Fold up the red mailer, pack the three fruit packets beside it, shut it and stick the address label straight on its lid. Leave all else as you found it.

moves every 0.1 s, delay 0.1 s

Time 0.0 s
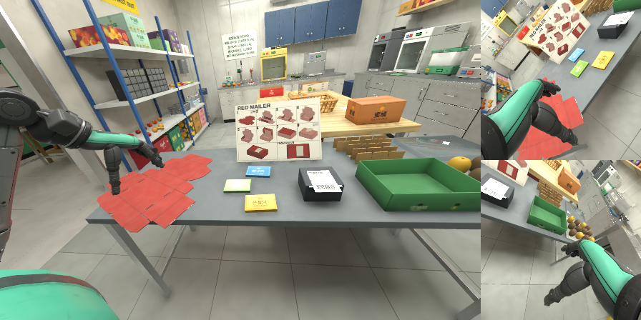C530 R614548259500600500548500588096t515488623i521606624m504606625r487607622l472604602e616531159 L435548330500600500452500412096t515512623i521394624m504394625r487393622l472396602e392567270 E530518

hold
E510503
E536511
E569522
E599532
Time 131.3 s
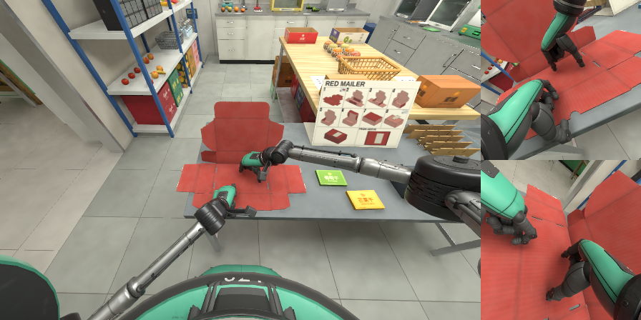C550 R513637346500600501415499553058t514495625i513591627m506545563r490543556l478541551e596558287 L499641316521597510500510400030t516485607i516424608m506456574r490460566l478461560e428599228 E501547

Lt500493497
hold
hold
L500500509t501494497
L500498509
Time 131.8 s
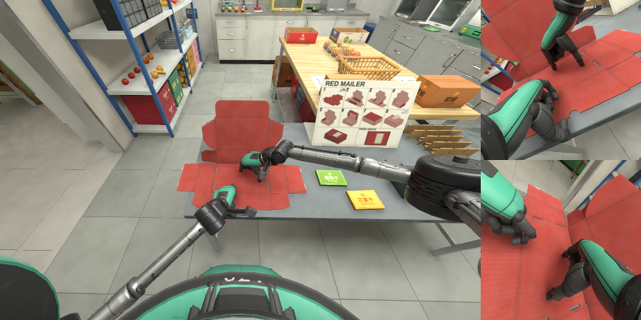C550 R514637347500600501415499553057t514496625i512592627m506545563r490543556l478541551e596558287 L499641316521597509500510400028t516483607i516424608m506456574r490460566l478461560e428599228 E501547

L500495509
Rt502512502i503495501 L500492510
L500491510
L501490510
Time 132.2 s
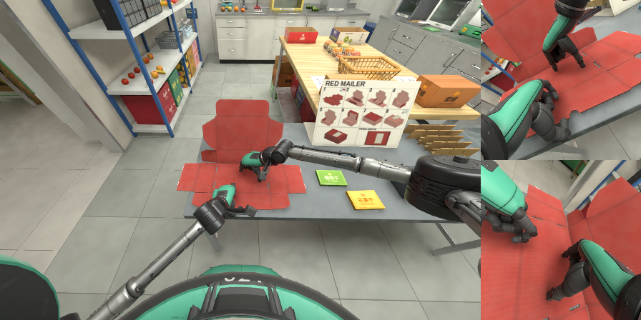C550 R514637346500600501415499553057t514496625i512592627m506545563r490543556l478541551e596558287 L499639316521597510500510400028t516483607i516424608m506456574r490460566l478461560e428598228 E501547

Ri503494501 L501489511t500494496
Rt502513502i503493501 L501489512
Rt502514502 L501489513
Ri503492501 L501490514t501494495
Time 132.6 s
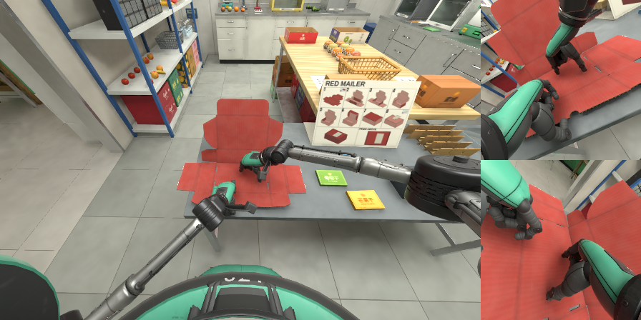C550 R514637347500600501415500553057t513496625i512591627m506545563r490543556l478541551e596558287 L499636317521597510500510401028t516483607i516424608m506456574r490460566l478461560e428599229 E501547

L501493512
hold
Lt500504501
Rt501515502i503492501 Lt499506503
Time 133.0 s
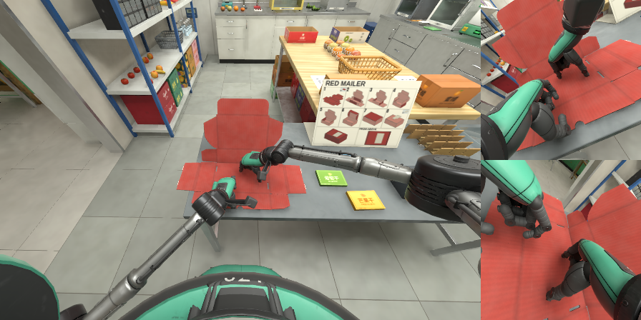C550 R513637346500600501415499553057t514495625i512591627m506545563r490543556l478541551e596558287 L499633319521597510500511401021t517476603i516424608m506456574r490460566l478461560e428599230 E501547

Rt501516502 Lt499506503
hold
hold
L499500502
hold
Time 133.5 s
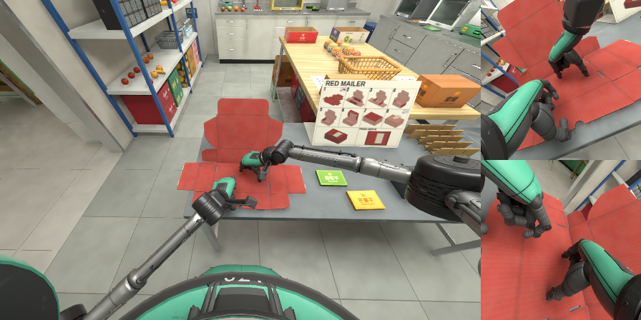C550 R513637346500600501415499553057t513496625i512591627m506545563r490543556l478541551e596558287 L499633319521597511500511401027t516482607i516424608m506456574r490460566l478461560e428599230 E501547

hold
hold
L499503497503500503500
L497504492507500506500
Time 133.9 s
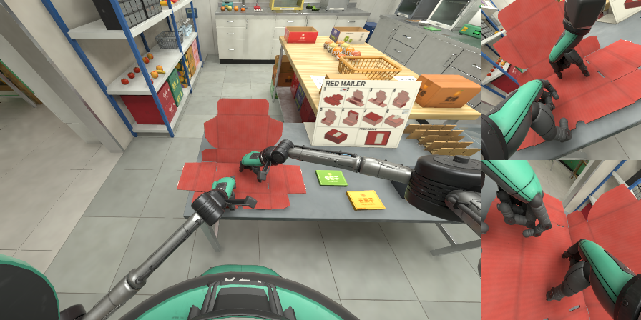C550 R513637346500600501415499553057t513496625i512591627m506545563r490543556l478541551e596558287 L499633319521597511500511401027t516482607i516424608m506456574r490460566l478461560e428599230 E501547

L497505489509501507500
L497505490510501506500e493497485
L498506493510500503500e494497486
L499507495509500501500
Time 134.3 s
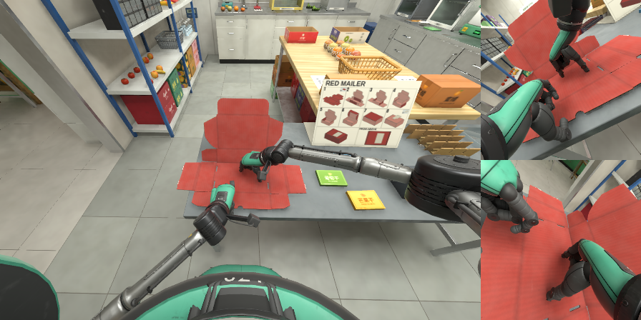C550 R513637346500600501415499553057t513496625i512591627m506545563r490543556l478541551e596558287 L497634315512596524498525403027t516482607i516424608m506456574r490460566l478461560e426598224 E501547

L500508497509500500500
L500508498508500500500
L501508500505500500500
L501506504
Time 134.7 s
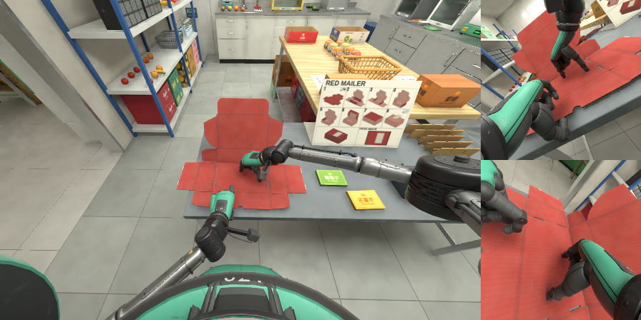C550 R513637346500600501415499553057t513496625i512591627m506545563r490543556l478541551e596558287 L497637313512592536497537407027t516482607i516424608m506456574r490460566l478461560e425596218 E501547

L500504507
L500502509
L501501507
L500501505
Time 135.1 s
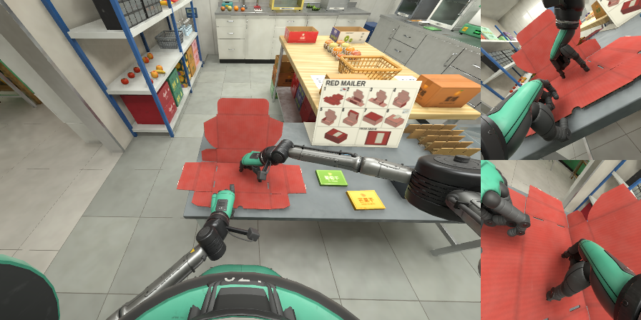C550 R513637346500600501415499553057t513496625i512591627m506545563r490543556l478541551e596558287 L497638315512592537498538407028t516483607i516424608m506456574r490460566l478461560e426597219 E501547

L500502504
L500502504
hold
hold
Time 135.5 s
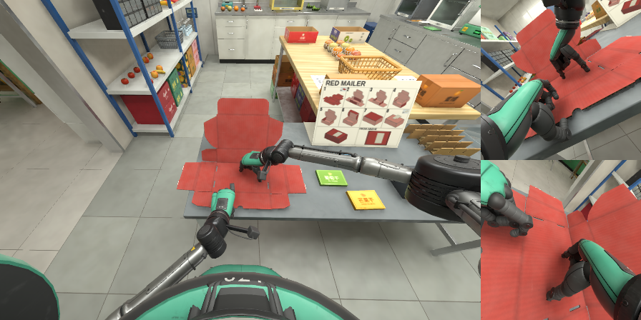C550 R513637346500600501415499553057t513496625i512591627m506545563r490543556l478541551e596558287 L497638316512592537498537407028t516483607i516424608m506456574r490460566l478461560e426597220 E501547

L500503502495500500500
L500504502490500500500
L500503503492500500500
L501501504
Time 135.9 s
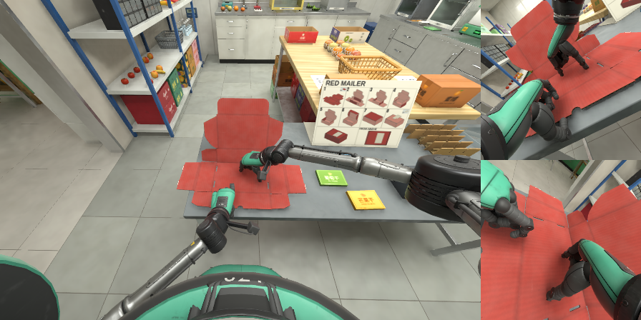C550 R513637346500600501415499553057t513496625i512591627m506545563r490543556l478541551e596558287 L497639316512595530498531405027t516482607i516424608m506456574r490460566l478461560e426597222 E501547

L501501504
L500501504
L500500504
L500500504t500500499
hold
L500501504
